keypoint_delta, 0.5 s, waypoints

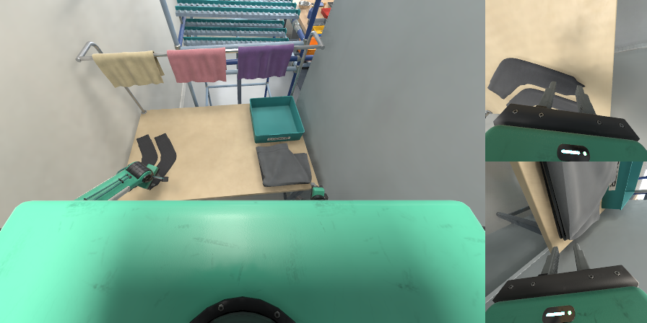R 373 826 280, 18 65 73, -5 -74 67, 30. L -472 816 321, -19 96 22, -35 14 -93, 40. Base. Head 0 62. Camera 901, 0 88 47, 100 0 0

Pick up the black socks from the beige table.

R500500500500500500500500500 L347537520485494475492510473 B500500500 E500500
